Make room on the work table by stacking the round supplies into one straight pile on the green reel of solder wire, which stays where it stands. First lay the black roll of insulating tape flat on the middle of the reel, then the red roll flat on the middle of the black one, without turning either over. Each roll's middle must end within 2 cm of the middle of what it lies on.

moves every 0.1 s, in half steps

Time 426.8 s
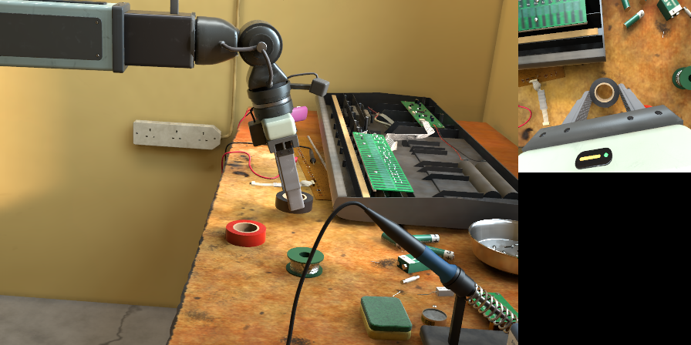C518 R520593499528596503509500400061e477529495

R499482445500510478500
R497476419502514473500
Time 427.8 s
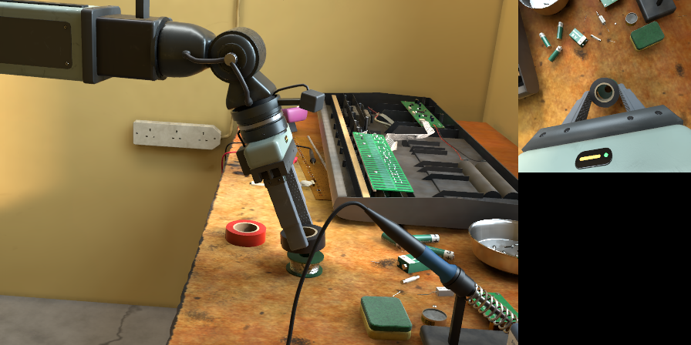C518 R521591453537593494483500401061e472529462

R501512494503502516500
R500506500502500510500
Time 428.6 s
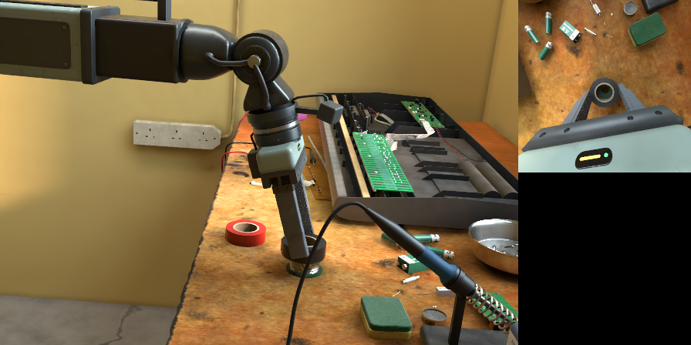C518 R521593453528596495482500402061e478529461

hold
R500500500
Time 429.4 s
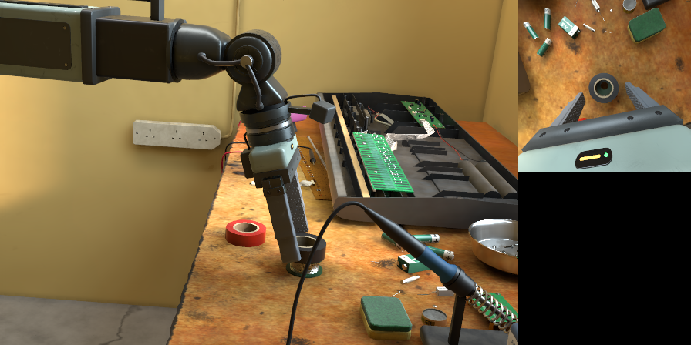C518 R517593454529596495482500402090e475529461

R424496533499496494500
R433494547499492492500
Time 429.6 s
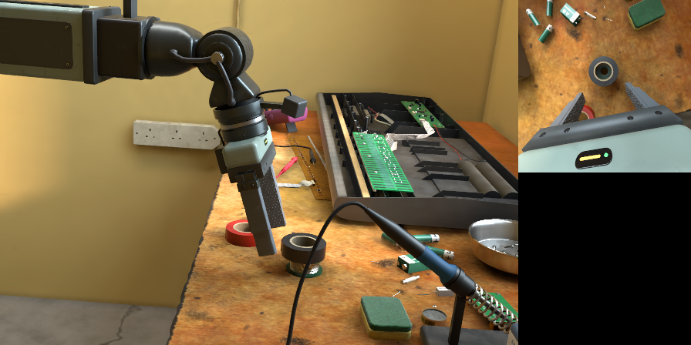C518 R509593457531595495484500401090e466529464

R474492567498488490500
R521490578498486490500
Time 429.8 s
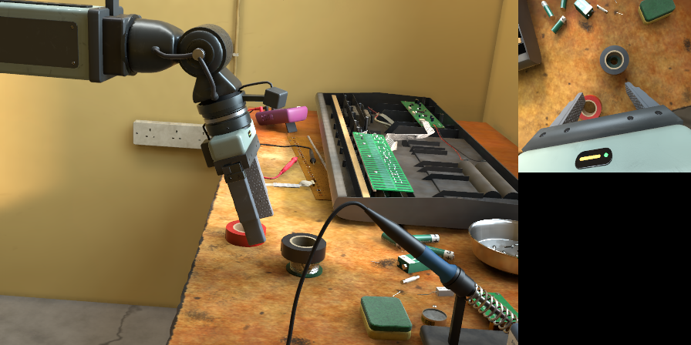C518 R508592465535593495488499401090e459529470

R532490574500486490500
R524492559501488492500
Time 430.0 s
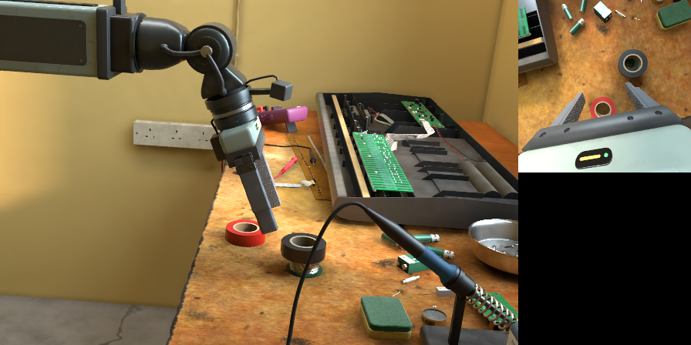C518 R511591473539592497493500400090e460529476

R509496533
R504498512
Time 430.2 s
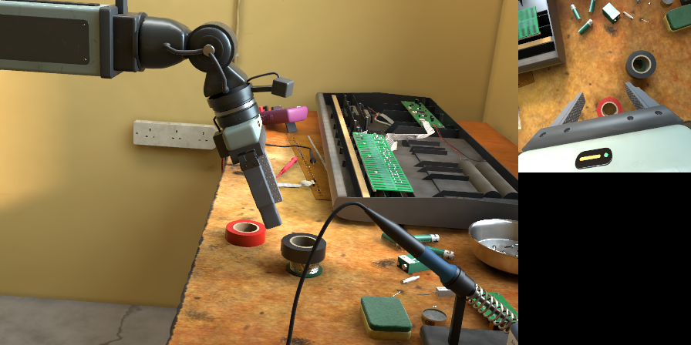C518 R512590476539592498495500400090e460529479

hold
hold
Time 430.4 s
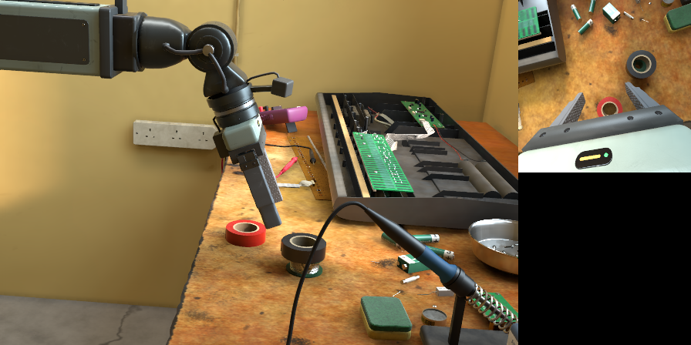C518 R512590476540592498495500400090e460529479

R500500500
R500508500e498510500
R500520500e498522500
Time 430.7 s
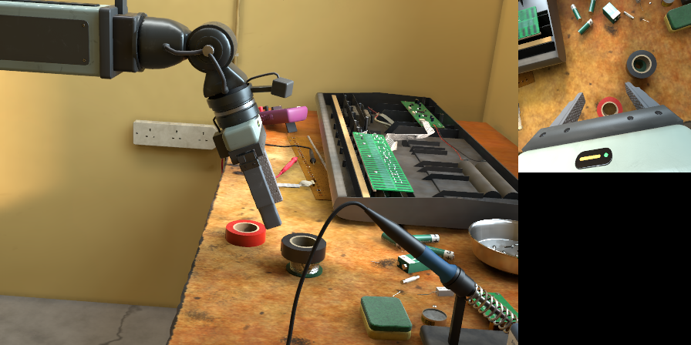C518 R512591476539592498495500400090e460529478

R500528500e498530500
R500522500e498524500
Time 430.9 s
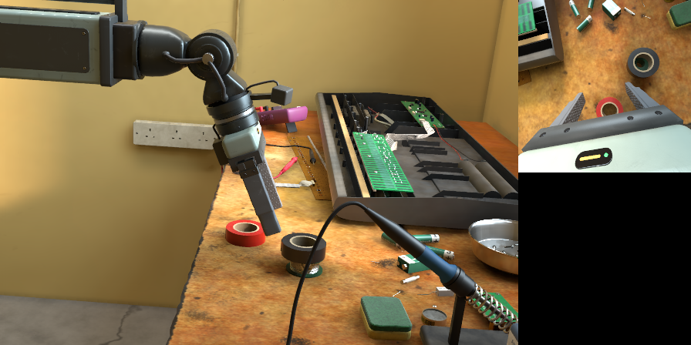C518 R512594476540592498495500400090e460533478

R500510500e498512500
hold
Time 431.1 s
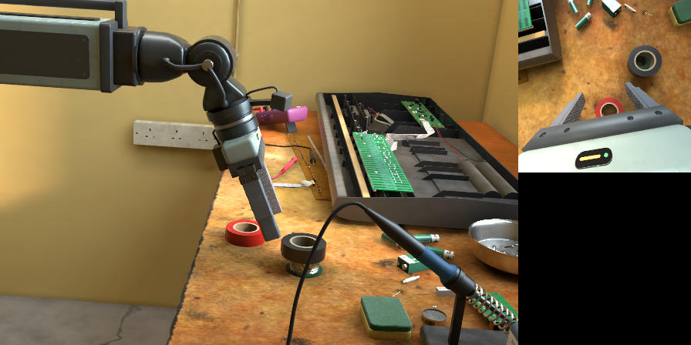C518 R512595476540592498495500400090e460534478

hold
R482508501501500508500
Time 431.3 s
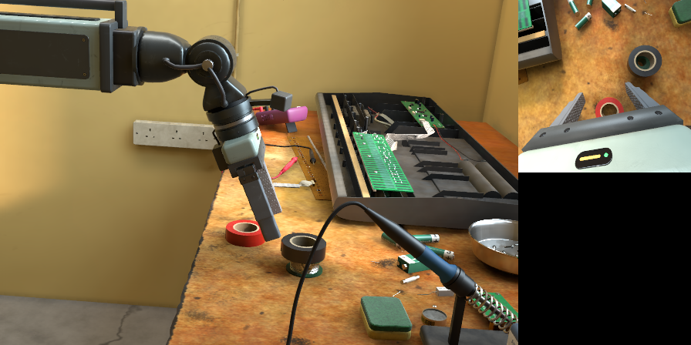C518 R511596476539592498495500400090e460534478

R462516502501500518500
R456516501501500520500
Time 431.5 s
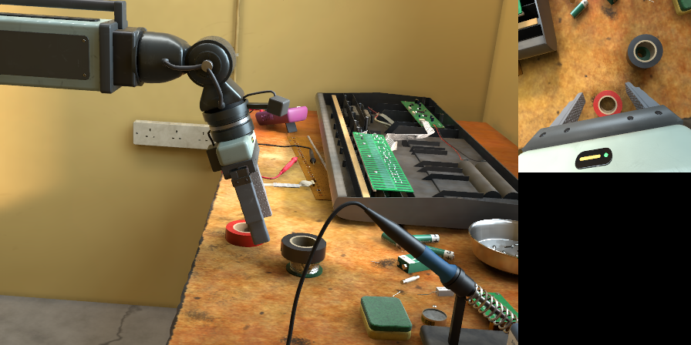C518 R506598476532595498495500400090e460534478

R462512502501500520460
R472508501501500516460
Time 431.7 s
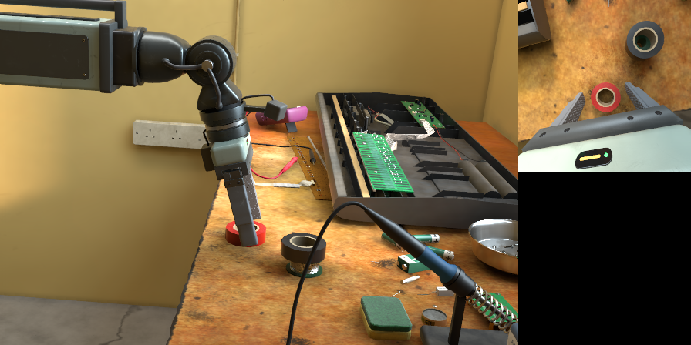C518 R503599476526597499495500400090e460534478

R482506501500500510460
R490502502501500504460
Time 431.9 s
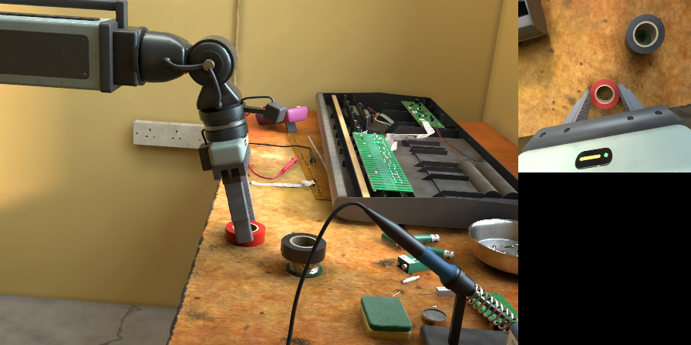C518 R501599476523597499495500400059e460534478

R496502501500500502490
R500502500500500502490
R500502500500500502490
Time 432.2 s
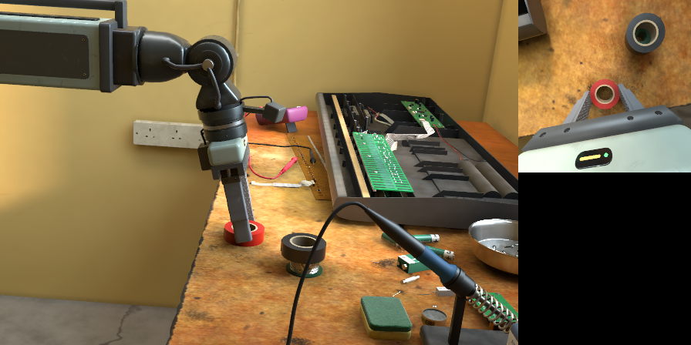C518 R501599476523597499495500400059e460534478

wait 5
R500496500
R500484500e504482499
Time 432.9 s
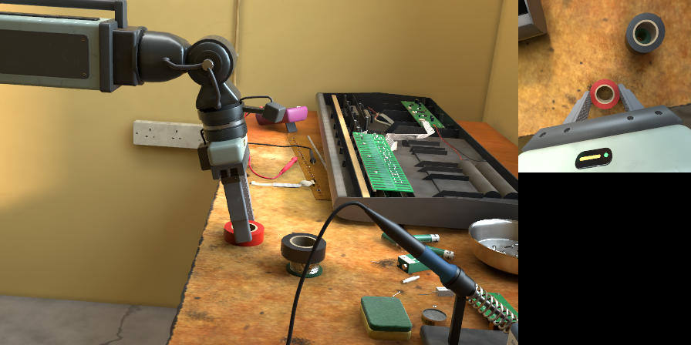C518 R501599476523597499495500400059e460534478

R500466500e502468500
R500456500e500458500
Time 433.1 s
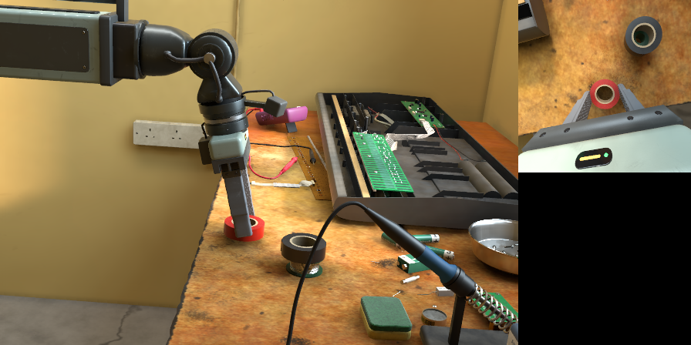C518 R501596476523597499495500400059e461530478

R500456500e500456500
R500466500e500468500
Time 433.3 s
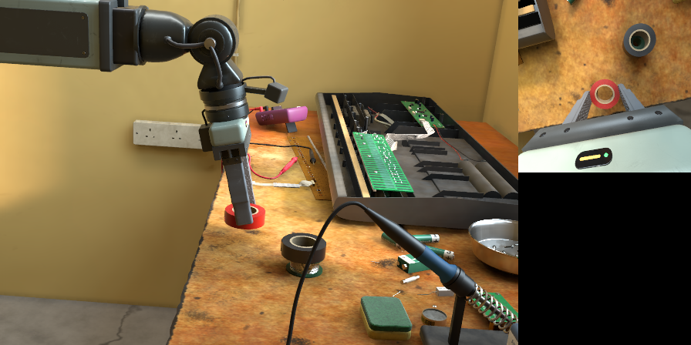C518 R501591476523597499495500400060e461525478

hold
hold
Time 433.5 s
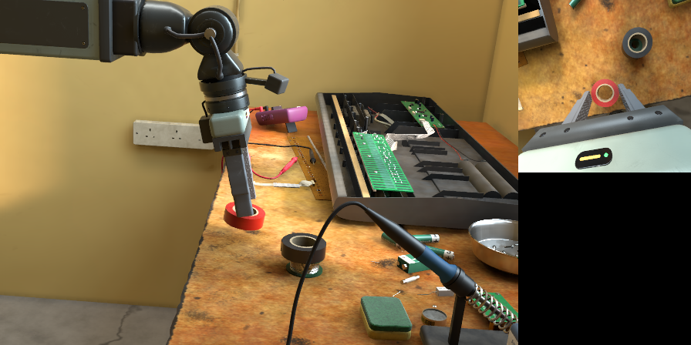C518 R501589476523597499495500400060e461523478

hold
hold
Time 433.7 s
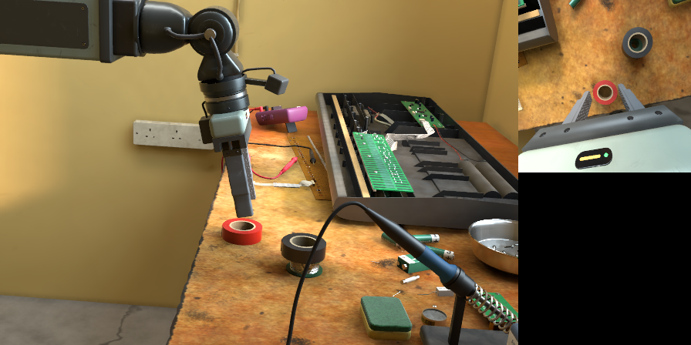C518 R501589476523597499495500400060e460523478

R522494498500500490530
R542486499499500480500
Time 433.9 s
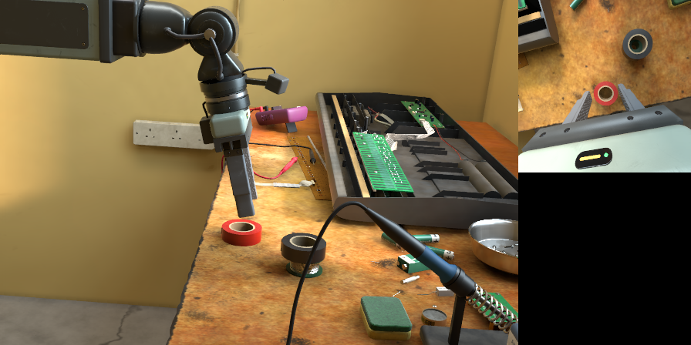C518 R503588476525597499495500400060e460524478

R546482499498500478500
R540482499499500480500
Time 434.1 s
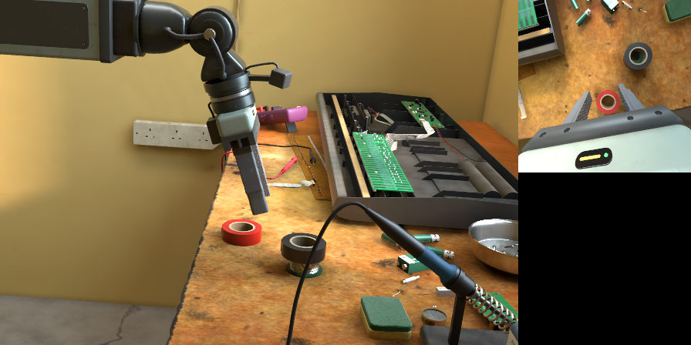C518 R508587476533594498495500400069e460523478

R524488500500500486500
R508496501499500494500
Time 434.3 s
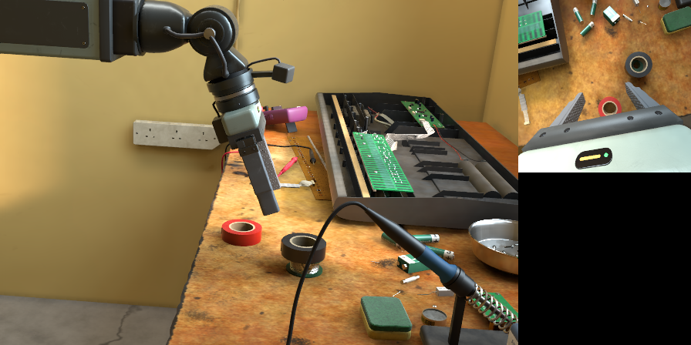C518 R511585476538592498495500400090e460523479

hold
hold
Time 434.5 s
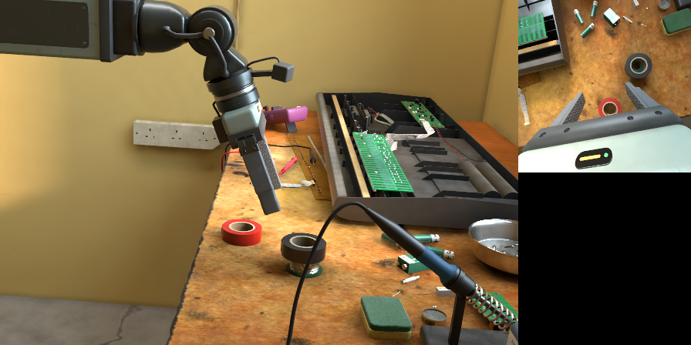C518 R511585476538592498495500400090e460523479

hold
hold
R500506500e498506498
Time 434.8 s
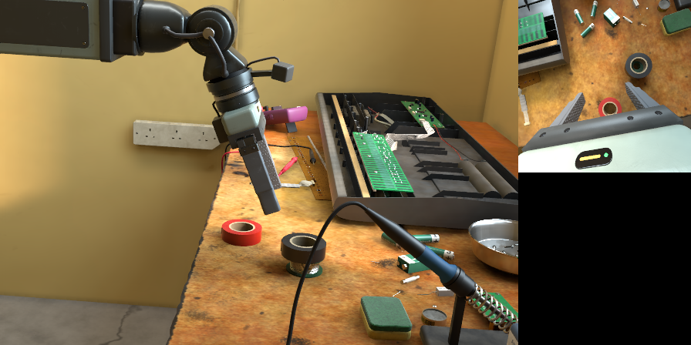C518 R511585476538592498495500400090e460523479

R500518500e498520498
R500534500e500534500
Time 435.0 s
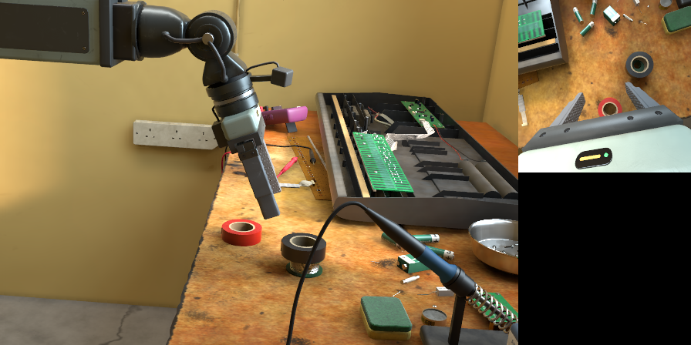C518 R511588476539592498495500400090e460525479

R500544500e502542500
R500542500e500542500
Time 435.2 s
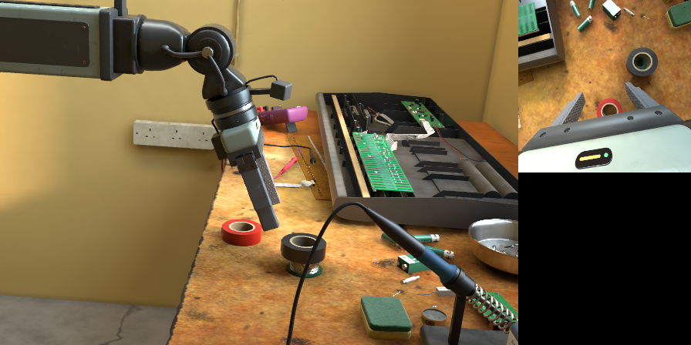C518 R511593476539592498495500400090e460530479

R500530500e500530500
Re500514500
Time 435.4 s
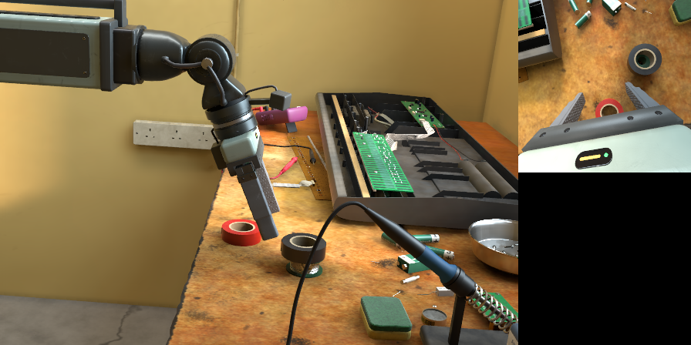C518 R511596476539592498495500400090e460533479

R500502500
hold
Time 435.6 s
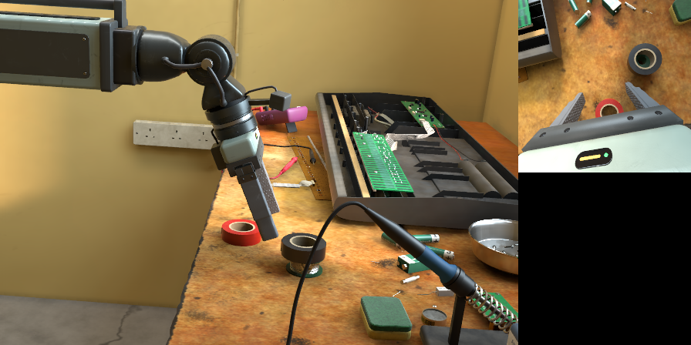C518 R511595476539592498495500400090e460534479

hold
R496502501500500502500
R480510501502500510500
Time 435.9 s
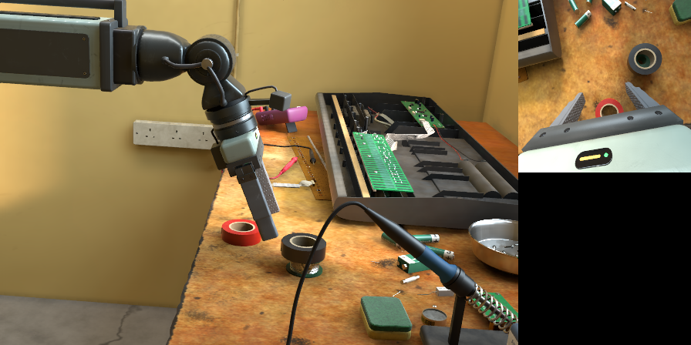C518 R510595476538592498495500400090e460533479

R460516502501500518500
R454516503502500522500
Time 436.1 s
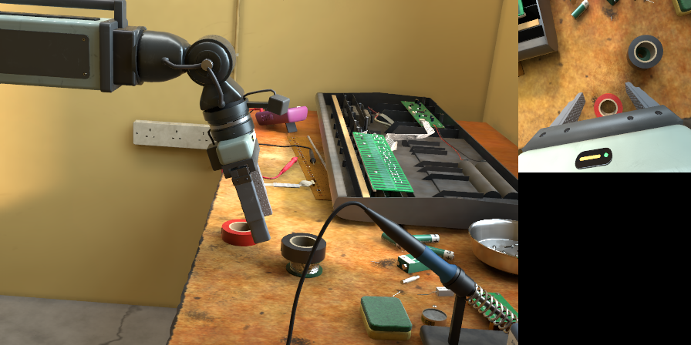C518 R506597476532595498495500400090e460534479

R460512502501500520460
R470508501501500516460
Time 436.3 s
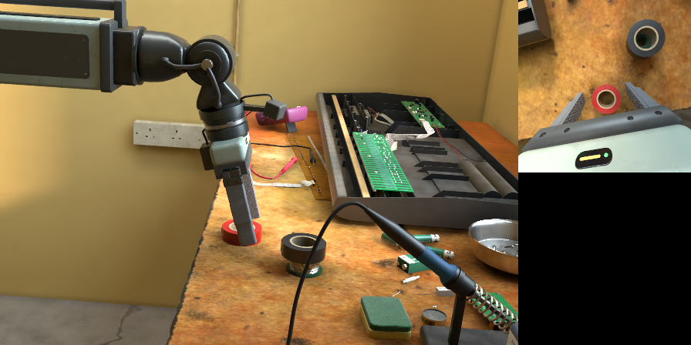C518 R502599476525597499495500400090e460534479

R480504501500500512460
R490502502
